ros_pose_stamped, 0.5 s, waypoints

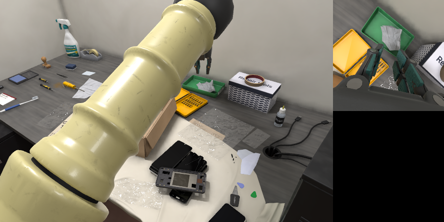R 915 -750 166, 29 -17 -94, -43 -90 3, 34. Camera -35 -426 667, 79 -11 -60, -18 -98 -5
pose: {position: {x: 0.9150, y: -0.7498, z: 0.1664}, orientation: {x: 0.961, y: -0.214, z: 0.165, w: 0.052}}
gripper: {position: 0.0340}

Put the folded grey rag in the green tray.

finished: true
